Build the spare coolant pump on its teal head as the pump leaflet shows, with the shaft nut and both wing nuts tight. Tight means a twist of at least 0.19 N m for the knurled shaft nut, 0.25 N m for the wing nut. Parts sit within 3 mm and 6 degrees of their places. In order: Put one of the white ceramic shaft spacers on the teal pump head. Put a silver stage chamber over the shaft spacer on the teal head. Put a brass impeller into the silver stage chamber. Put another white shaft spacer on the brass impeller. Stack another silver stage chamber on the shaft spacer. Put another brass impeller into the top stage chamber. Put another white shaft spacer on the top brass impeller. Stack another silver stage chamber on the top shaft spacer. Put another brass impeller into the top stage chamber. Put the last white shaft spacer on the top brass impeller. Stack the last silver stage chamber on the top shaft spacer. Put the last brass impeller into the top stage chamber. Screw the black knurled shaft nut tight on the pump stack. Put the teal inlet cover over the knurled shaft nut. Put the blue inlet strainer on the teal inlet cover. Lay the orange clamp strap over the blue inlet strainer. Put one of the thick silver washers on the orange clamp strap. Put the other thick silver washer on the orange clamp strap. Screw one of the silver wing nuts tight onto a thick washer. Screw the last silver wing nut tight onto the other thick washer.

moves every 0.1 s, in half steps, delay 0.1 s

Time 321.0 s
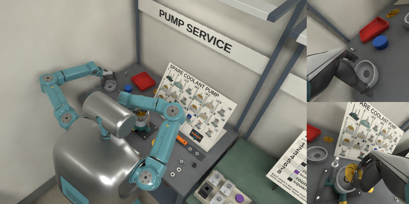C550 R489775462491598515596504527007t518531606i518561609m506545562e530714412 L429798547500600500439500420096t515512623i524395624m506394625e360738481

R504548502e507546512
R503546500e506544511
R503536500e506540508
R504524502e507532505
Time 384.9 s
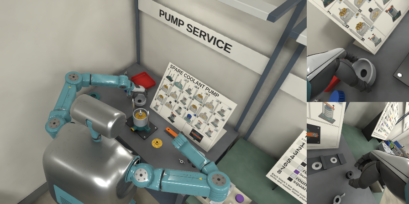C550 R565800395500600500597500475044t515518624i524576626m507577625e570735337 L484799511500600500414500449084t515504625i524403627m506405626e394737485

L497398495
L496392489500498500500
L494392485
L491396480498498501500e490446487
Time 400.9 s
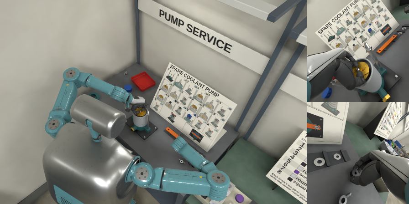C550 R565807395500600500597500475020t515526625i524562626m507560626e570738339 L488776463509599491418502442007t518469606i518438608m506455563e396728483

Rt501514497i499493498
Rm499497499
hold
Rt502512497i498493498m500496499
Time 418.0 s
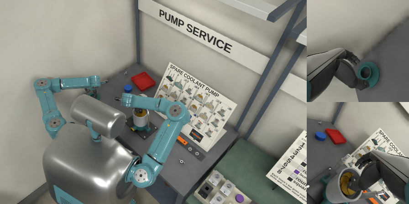C550 R489771469506600508561490579055t516509624i524579626m506579625e532708408 L403798519500600500571500429066t515494624i523413625m506413625e353741475

R519502521500496500500t500510500
R528502512502494499500t498509499
R529500502502494499500t496507499
R524500490500494500500t494503499
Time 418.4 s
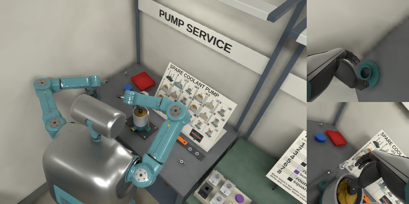C550 R492771474505599509558490581047t521517625i524579626m506579625e534709408 L403798520500600500571500429066t515494624i523413625m506413625e353741475

R518502480499494498500t493499500
R509502476499492498500t495496500
R499502475500492500500t496494500
R490502476500494500500t497492501
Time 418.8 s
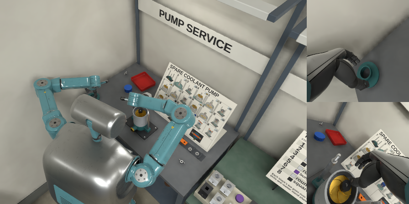C550 R496770471506599509554490583042t515523624i524579626m506579625e539709404 L403798520500600500571500429066t515494624i523413625m506413625e353741475

R480502482500494500500t499490501e493492500
R473500490500494500500t501491501e488488503
R472500500500494500500t503494500
R474500511498494501500t505497500
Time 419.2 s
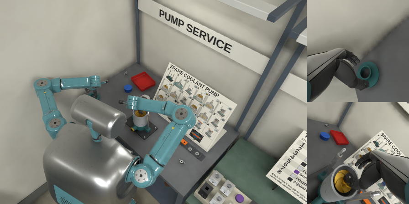C550 R493771467505599509550489586051t510514624i524579626m506579625e538707403 L403798519500600500571500429066t515494624i523413625m506413625e353742475

R479500519498496501500t505500500
R489498525500496500500t504503500
R500500528502494499500t503505500
R511500526502494499500t502507500
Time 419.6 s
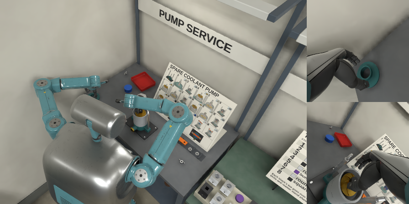C550 R488771470505600508547490588057t515508624i524579626m506579625e535708406 L403798520500600500571500430066t515494624i523413625m506413625e353742475

R519500521500494500500t500508500
R526500513500494500500t498510500
R532500502500494500500t495509500
R529502490500494500500t492507500
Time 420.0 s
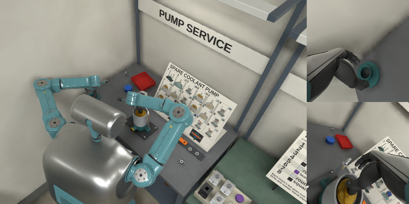C550 R490771474504600509543490590052t523512624i524579626m506579625e537709406 L403798520500600500571500430066t515494624i523413625m506413625e353742475

R523502480500494500500t490502500
R513504474500494500500t490497500
R502504471499494498500t492493500
R490502476499494498500t496492500
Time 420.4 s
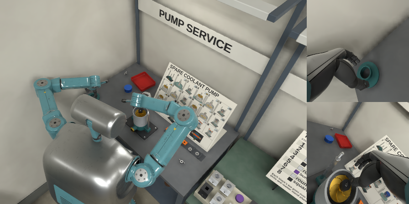C550 R495771471503599509539490591042t514523624i524579626m506579625e542710402 L403798520500600500571500429066t515494624i523413625m506413625e353742475

R480500482500494500500t499492500
R476498491500494500500t503496500
R472498500500494500500t505497500
R478500506500496500500t506499500
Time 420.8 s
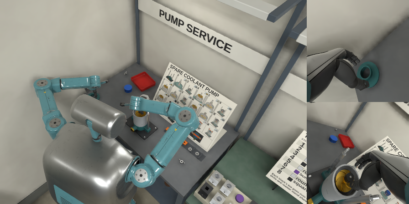C550 R491771467503599509535490593051t510514624i524579626m506579625e542709401 L403798520500600500571500429066t515494624i523413625m506413625e353742475

R487500505t507501501
Rt505503500
Rt503504500
Rt502505500
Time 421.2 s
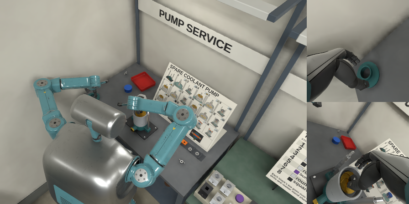C550 R488771468503600509534490594054t516511624i524579626m506579625e540709403 L403798520500600500571500429066t515494624i523413625m506413625e353742475

R500500500500498500500t501502500i500497500m500497500
R500500496500490500500t499501500i500495500m500495500
R498500489498482501500i500494500
R497502483494476501500i500494500m500495500
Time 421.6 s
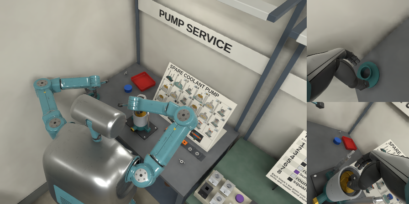C550 R488771467503600509529490595049t516511624i524576626m506576625e541709402 L403798520500600500571500429066t515494624i523413625m506413625e353742475

R499504482492476502500i500494500m500495500
R499504487489476502500i500494500m500495500
R499504491488478503500i500494500m500495500
R500502496489486502500i500494500m500495500
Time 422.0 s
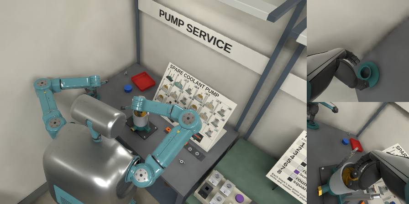C550 R488771464501600503512497599042t515512624i524568626m506570625e545710399 L403798520500600500571500429066t515494624i523413625m506413625e353742475

Ri500494500m500495500
Ri500494500m500495500
Ri500493499m500495500
R500500500i500499499m500495500
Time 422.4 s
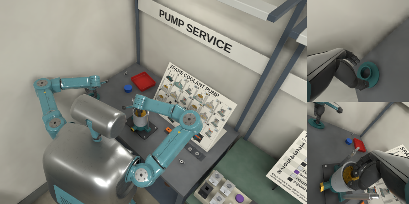C550 R488772463500600500508500600036t515512624i524561626m506563625e546711398 L403798520500600500571500429066t515494624i523413625m506413625e353742475

Rt500511499i499494498m500497498
Rt501523497i498489497m500493496
Rt503533492i497484494m499487493
Rt503528491i496483493m499486493
R500500496500506500500t502527490i496480492m499483493
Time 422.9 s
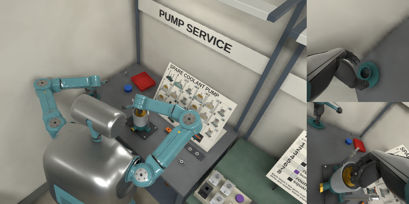C550 R488772464500600500508500600017t516528623i524559625m506560624e546711398 L403798520500600500571500429066t515494624i523413625m506413625e353742475

R501500497500534500500t502526491i496479492
R501500497500564500500m500483493e450472529
R499500498500580500500t503526490
R499500498500584500500t505527490i492484493m500484492
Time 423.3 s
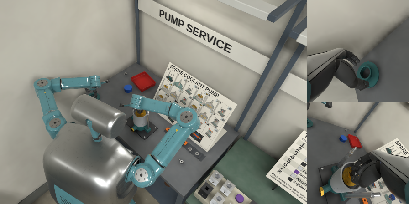C550 R488772464500600500531500595014t513528623i528555625m505559625e542709401 L403798520500600500571500429066t515494624i523413625m506413625e353742475

R501502497500586500500
R500502496500586500500t509527490m499482491
R501502497500586500500
R499502498498584501500t511527490i492483492
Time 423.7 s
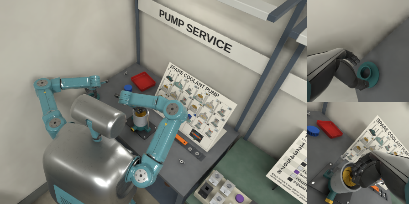C550 R488772464500600501580500560014t511529623i527555625m508560625e528706410 L403798520500600500571500429066t515494624i523413625m506413625e353742475

R496500500500584500500e453538539
R495500499500584500500t513528489i495480491e463554540
R495502499501584502500t514529489i500480491m495485492
R495502499500580500500e457518521 Le500494500
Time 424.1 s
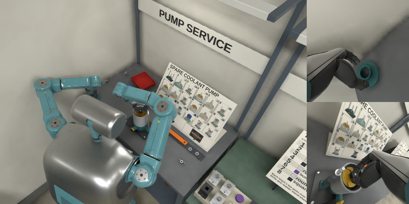C550 R489772464500600500600500504016t509526623i519557626m509558625e518712417 L404798520500600500571500429066t515494624i523413625m506413625e353742475

R495500499500552500500
hold
hold
Rt511529489i503478491m501489494
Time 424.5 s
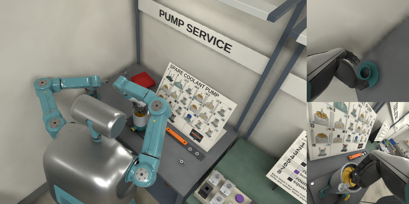C550 R489772463500600500595500467016t511527623i516559626m504556624e513715420 L403798520500600500571500429066t515494624i523413625m506413625e353741475

R495500503500502500500
hold
hold
R500502507t504515496i498488496m500495498
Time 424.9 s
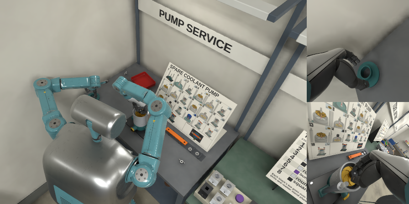C550 R488771462500600499594500467014t514527623i524559626m505555623e512715420 L403798519500600500571500429066t515494624i523413625m506413625e353741475

R500502507503498501500t499500500i499500500m500501500
R500502507503500501500t500499500i499501500
R500502507500496500500t500498500i499501500m500502500
R499502505500460500500t501498500i499501500m500501500
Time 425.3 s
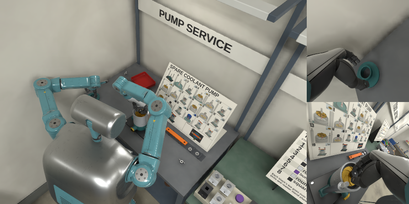C550 R488772463500600500595500467019t513526623i524561627m505558624e513715420 L403798519500600500571500430066t515494624i523413625m506413625e353741475

R498500504500420500500t501497500i499502500m500502500
R499498503503402501500t501493500i500513499m500510500e550470471
R499498503501398502500t501496501i500515499m501513501e552454458
R498500501500398500500t501500501i501508498m502512500
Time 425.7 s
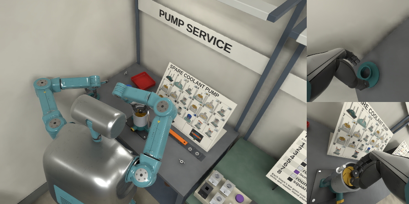C550 R488772464500600500597500523031t514521623i523569627m505565624e519711416 L403798520500600500571500429066t515494624i523413625m506413625e353741475

R499500498500398500500i501499499m501504501
R499502498500398500500m501499500
R500500500500404500500i500497500
R500498500500440500500m500499500
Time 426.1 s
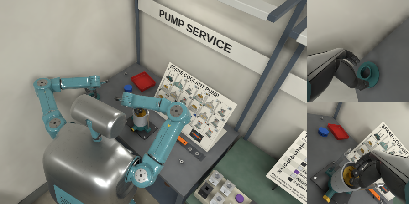C550 R488772463500600500556500583035t514522624i524572625m507572625e533707407 L403798520500600500571500429066t515494624i523413625m506413625e353741475

R500498500500478500500
hold
hold
hold
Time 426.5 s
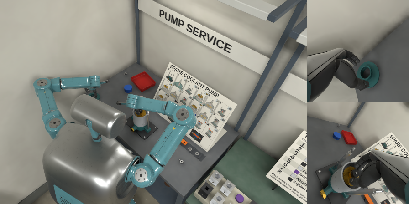C550 R488772463501600500540500592034t514522624i524571625m506571625e540709403 L403798520500600500571500429066t515494624i523413625m506413625e353741475

hold
Rt501502500i500497500m500497500
Rt501504500i500495500m500495500
Ri500495500m500495500
Rt500504500i500495500m500495500
Rt500504500i500495500m500495500
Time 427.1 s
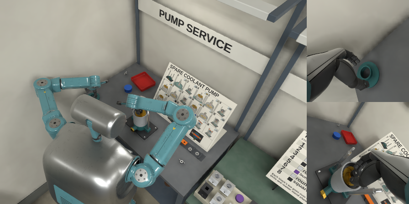C550 R488772463500600500540500592026t515525624i524566625m506567625e540709403 L403798520500600500571500429066t515494624i523413625m506413625e353741475

Ri500495500m500495500
Rt500499500i500495500m500495500
Rt500506499i499497499m500497499
Rt502520494i498491497m499492496
Rt503532488i498486494m499487493
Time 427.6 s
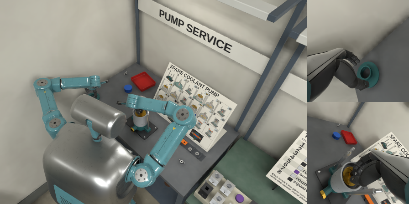C550 R488772464500600500540500592019t515527624i524562626m506562626e540709403 L403798520500600500571500429066t515494624i523413625m506413625e353741475

Rt504534486i498484494m499486493
Rt504534486i497483493m499484492
R500500500t504530488i497484494m500486494
Rt504523492i497487496m500489496
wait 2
Rt504526491i498486495m500488495
Rt504529489i498484494m500487494
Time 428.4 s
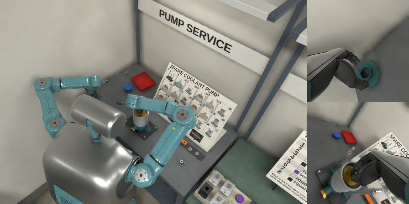C550 R488772463500600500540500592017t514530624i523561626m505561625e540709403 L403798520500600500571500429066t515494624i523413625m506413625e353741475

R500500500500506500500t505532487i497483493m500485493
R500500500500534500500t504525491i497486495m500488495
R501500502500564500500t504524492i497487495m499489495
R501500502500578500500t506527490i497486495m499487494
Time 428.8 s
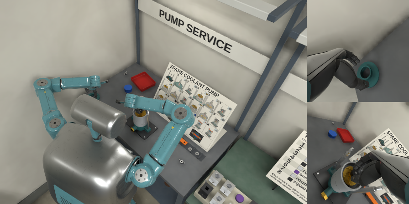C550 R488772463500600500554500584017t513529624i524561625m507562626e538709405 L403798520500600500571500429066t515494624i523413625m506413625e353741475

R504502500500582500500t507531487i497485494m499484492
R505500497500584500500t508533486m499482491
R506500494500584500500
R506500494500584500500t511533486m498480490e457532534
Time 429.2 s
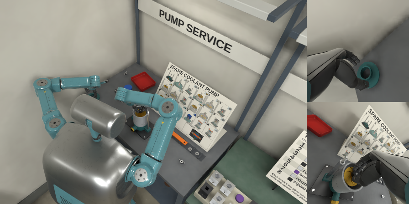C550 R487772464500600501592500540015t510530624i523557625m507564626e525708413 L403798520500600500571500430066t515494624i523413625m506413625e353741475

R505500493497584499500t513533486e462540534 Le500508500
R503500494497584499500e460532526
R503500494497578499500t517533486e461516516
R502500492500550500500t519533485m496479489
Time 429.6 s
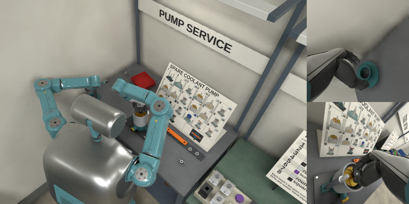C550 R488772464500600500598500482014t505531623i524556624m509563626e515714419 L403799520500600500571500429066t515494624i523413625m506413625e353742475

R501500490500522500500t521533485i497490496
R499500491498506501500t523534485
hold
Rt520534485i497485494m496482491
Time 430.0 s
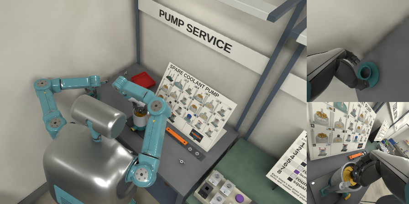C550 R488772463500600500594500467014t508531623i524559625m509561625e512715420 L403798519500600500571500429066t515494624i523413625m506413625e353742475

R503500501500510500500e495494499
R503500501500526500500t520534484i497484493e484492500
R501500502500540500500t520534484m499485493e475492501
R503500505501544502500t520534484i495482492m500488494
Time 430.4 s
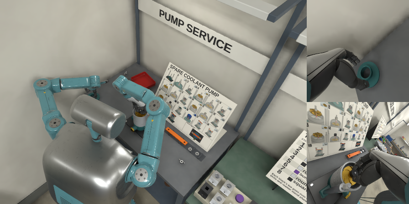C550 R488772463500600500590500457012t510531623i526560625m505557623e511714420 L403798519500600500571500429066t515494624i523413625m506413625e353742475

R505500504501536502500e485498502
hold
Rt522533484i496480491m500491495
R509500511t520532484i497479491m500495497
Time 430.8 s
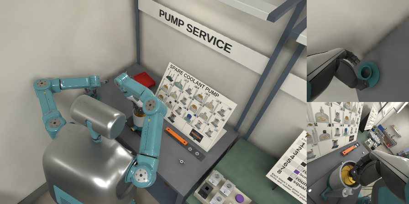C550 R487772462499600499581500441008t511533623i523562626m505550620e507713420 L403798519500600501571500430066t515494624i523413625m506413625e353742475

Ri497477490m501502501
Rt512523491i497482493m500502502
Rt505508498i498494498m500501500
R512500512502500499500t500499500i498501500
Rt501499500i499501500
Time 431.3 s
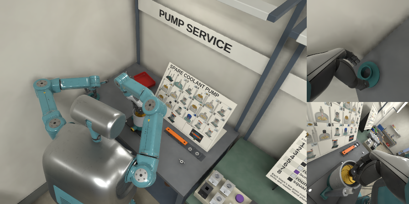C550 R487772462499600499581500441008t511533623i524563626m505548619e507713421 L403798519500600500571500429066t515494624i523413625m506413625e353742475

R511500510502496499500t501498500i499502500m500503501
R511500510502460499500t501498500i500502500m500504501e526504497
R511502510502418499500t502495500i500505500m500511503e555510491
R511502510503396501500t504491501i500507500m501519506e565502485
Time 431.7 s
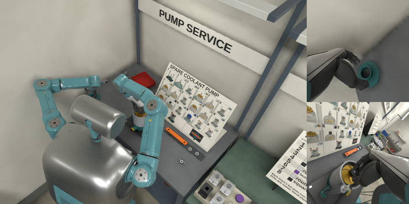C550 R487772462500600499591500458012t511530623i523567626m505548617e509714420 L403798519500600500571500429066t515494624i523413625m506413625e353742475

R509500511503392501500t503493501i500506499m501524508e564484474
R510498513503392501500t502496501i500503499m501529510e556452458
R514498515502390499500t501499501i500500499m502535511e566454450
R515498517502390499500i500498500m503540512e583484452
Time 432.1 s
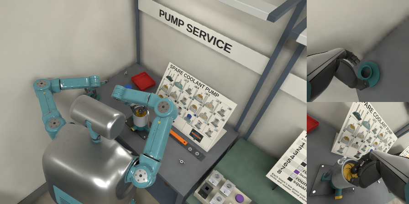C550 R486772461500600499594500534024t514523624i524574625m505550616e520710415 L403798519500600501571500429066t515494624i523413625m506413625e353742475

R506502518501390502500t501500500i500498500m504543509e594514454
R500506507498388501500i500498500m502509501e592524451
R499500498502396499500m500495500
R501500497503434501500m499489500
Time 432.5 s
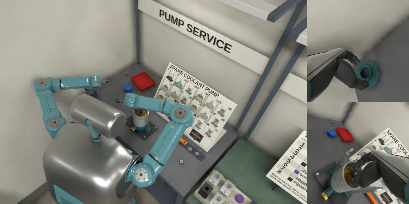C550 R488772463500600500542500591040t515523624i524571625m508585626e538709406 L403798520500600500571500430066t515494624i523413625m506413625e353742475

R500500500501474502500m499489499
R498500501
Rm499496499
hold
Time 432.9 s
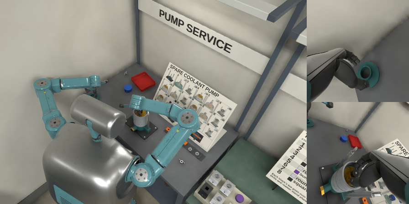C550 R488772463500600500523500597034t515523624i524571625m507572626e544712401 L403798520500600500571500430066t515494624i523413625m506413625e353742475

Rt500504500i500496500m500495500
Rm500495500
Rt500504500i500496500m500495500
Rt500504500i500496500m500495500
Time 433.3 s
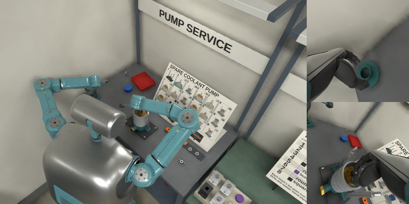C550 R488772463500600500523500597027t515526624i523567625m506567625e544712401 L403798520500600500571500429066t515494624i523413625m506413625e353742475

Rt500504500i500496500m500495500
Rt500499500i500496500m500495500
Rt500499500i500496500m500499500
Ri500496500
Rt501507498i500498499m500496498
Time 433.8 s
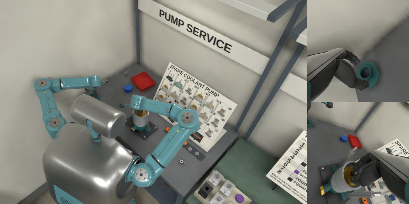C550 R488772464500600500523500597022t515526625i524562625m506563626e544712401 L403798520500600500571500429066t515494624i523413625m506413625e353742475

Rt502519494i499493497m499490496
Rt503529490i498488495m499485494
Rt503529489i498487495m499485493
hold
Rt502525491i498488496m500486494
Rt501522493i498490497m500488495
hold
Rt501523492
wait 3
R501500502500518500500
R501500502500552500500
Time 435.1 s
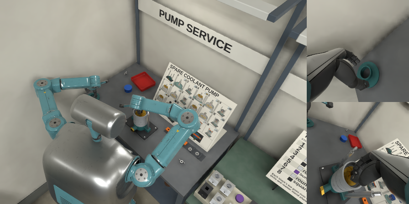C550 R488772463500600500523500597017t516530624i524561625m507562625e544712401 L403798520500600500571500429066t515494624i523413625m506413625e353742475

R501500502500576500500
R503500501500584500500t504526490i498489496m499485493
R504500500500586500500t508529489i498489496m498482492
R504500500499586498500t511531487i497488495m498481491
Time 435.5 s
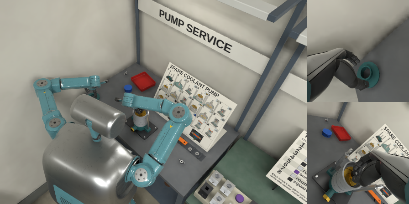C550 R487772464499600500564500577015t509531623i524559624m507563626e534710408 L403798520500600500571500430066t515494624i523413625m506413625e353742475

R506498499499588498500t514531487m498481490e431498533
R507498496500588500500t517530487e443516533
R502498499500568500500t518530487i497488495m500483491e463528528
R499498503500534500500t518530487i496485494m502489495
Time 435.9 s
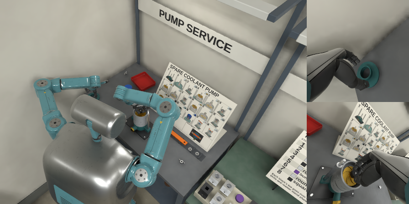C550 R488772463500600501597500524010t505533622i525560624m504557623e521711415 L403798519500600500571500429066t515494624i523413625m506413625e353742475

hold
R498498508501502502500t519529487i497484493m500491495
hold
hold
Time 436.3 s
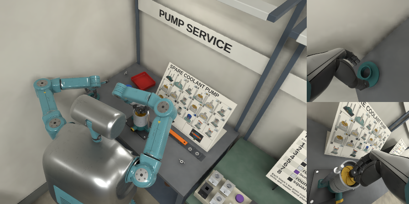C550 R489772462501600500600499509009t507534622i523560625m506556623e519713417 L403798519500600500571500429066t515494624i523413625m506413625e353742475

R499498510t513522493i497487495m500493497 L500514504t500497500i500503500m500503500
R499498510501502502500t505507499i499495499m500499500 L502526508t500495500i500505500m500505500
R498498513501500502500t500499500i499500500m501502501 L501534506m500505500
R497496511t500499500i500501500m501503501 L500532504t500496500i500505500m500505500
